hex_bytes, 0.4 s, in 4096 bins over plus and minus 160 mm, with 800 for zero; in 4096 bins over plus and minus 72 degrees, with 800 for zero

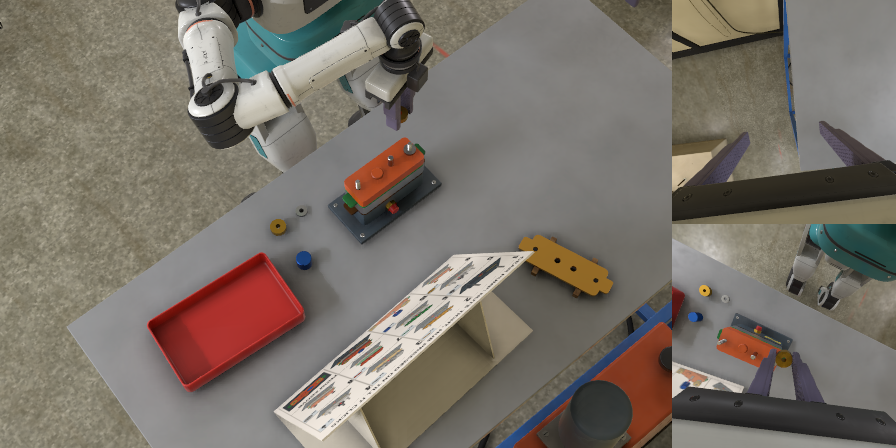R 26 1479 922, 0 100 0, 57 0 82, 29. L 511 1503 1215, 0 100 0, -76 0 -65, 128. Base. Camera 2562, -5 90 43, 100 6 0

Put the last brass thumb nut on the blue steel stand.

8EA8928198028049CEFE2800800800800800800000800800800
